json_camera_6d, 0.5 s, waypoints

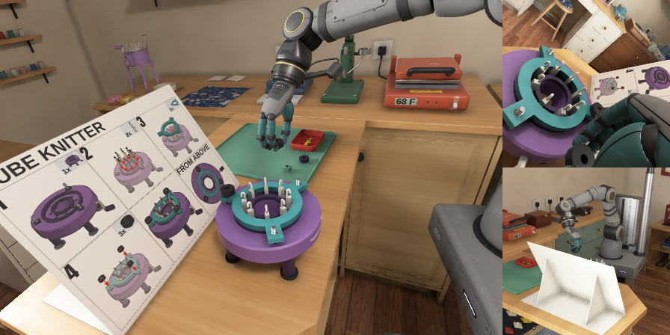R 55 -50 572, 10 84 53, -70 44 -56, 18, tips 13 24 104, 18 53 105, 3 55 105. Base. Camera 425, -11 -85 -52
{"arm": {"position": [0.055, -0.050, 0.572], "rotation": [0.708, 0.310, -0.635, -0.699, 0.439, -0.565], "gripper": 0.018, "thumb": [0.013, 0.024, 0.104], "index": [0.018, 0.053, 0.105], "middle": [0.003, 0.055, 0.105]}, "base": [0.000, 0.000, 0.000]}

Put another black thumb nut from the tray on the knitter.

{"arm": {"position": [0.037, 0.030, 0.454], "rotation": [0.958, 0.050, -0.282, -0.265, 0.530, -0.806], "gripper": 0.004, "thumb": [0.014, 0.044, 0.097], "index": [0.017, 0.040, 0.100], "middle": [0.004, 0.048, 0.103]}, "base": [0.000, 0.000, 0.000]}
